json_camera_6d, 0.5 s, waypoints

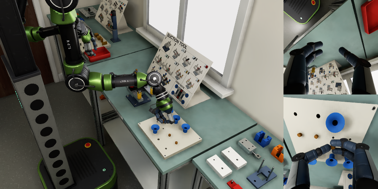R 113 140 1262, 5 81 58, -64 -42 64, 0, tips 0 -8 129, 12 7 130, -12 9 130. L -296 -268 1571, 25 69 68, 16 -73 67, 42, tips 0 30 145, 12 -29 146, -12 -29 146. Base. Camera 970, -1 -78 -63
{"right": {"position": [0.113, 0.140, 1.262], "rotation": [-0.769, 0.406, -0.493, -0.637, -0.424, 0.644], "gripper": 0.000, "thumb": [0.000, -0.008, 0.129], "index": [0.012, 0.007, 0.130], "middle": [-0.012, 0.009, 0.130]}, "left": {"position": [-0.296, -0.268, 1.571], "rotation": [-0.955, 0.054, 0.292, 0.163, -0.726, 0.668], "gripper": 0.042, "thumb": [0.000, 0.030, 0.145], "index": [0.012, -0.029, 0.146], "middle": [-0.012, -0.029, 0.146]}, "base": [0.000, 0.000, 0.000]}

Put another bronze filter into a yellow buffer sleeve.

{"right": {"position": [0.112, 0.031, 1.173], "rotation": [-0.644, 0.482, -0.594, -0.763, -0.348, 0.544], "gripper": 0.000, "thumb": [0.000, -0.005, 0.127], "index": [0.012, 0.006, 0.129], "middle": [-0.012, 0.006, 0.129]}, "left": {"position": [-0.297, -0.268, 1.570], "rotation": [-0.954, 0.049, 0.296, 0.169, -0.726, 0.667], "gripper": 0.042, "thumb": [0.000, 0.030, 0.145], "index": [0.012, -0.028, 0.146], "middle": [-0.012, -0.028, 0.146]}, "base": [0.000, 0.001, 0.000]}
